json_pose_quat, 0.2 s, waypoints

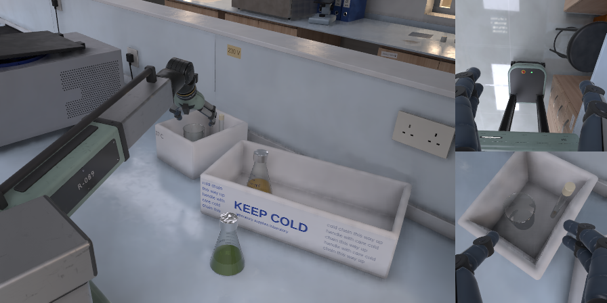R 376 -843 186, 34 -49 -80, -81 -58 0, 85, tips 0 -52 145, 12 50 147, -12 51 146. L 557 -24 304, 1 0 -100, 0 -100 0, 126, tips 0 75 145, 12 -74 147, -12 -74 147. Camera -532 -91 718, 62 -62 -48, -69 -72 2
{"right": {"position": [0.376, -0.843, 0.186], "rotation": [0.145, 0.844, -0.435, 0.279], "gripper": 0.085, "thumb": [0.000, -0.052, 0.145], "index": [0.012, 0.050, 0.147], "middle": [-0.012, 0.051, 0.146]}, "left": {"position": [0.557, -0.024, 0.304], "rotation": [0.000, -1.000, 0.000, -0.003], "gripper": 0.126, "thumb": [0.000, 0.075, 0.145], "index": [0.012, -0.074, 0.147], "middle": [-0.012, -0.074, 0.147]}}

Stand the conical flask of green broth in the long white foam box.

{"right": {"position": [0.332, -0.815, 0.193], "rotation": [0.093, 0.892, -0.388, 0.210], "gripper": 0.086, "thumb": [0.000, -0.053, 0.145]}, "left": {"position": [0.558, -0.025, 0.304]}}
